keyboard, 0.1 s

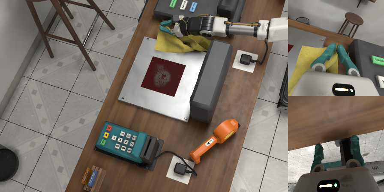R 392 1203 911, 0 100 0, 36 0 93, 72. L -96 1199 770, -89 34 29, 31 0 95, 2. Camera 1256, -13 92 37, 99 14 0

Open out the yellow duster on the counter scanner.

L> d1 f1 x1
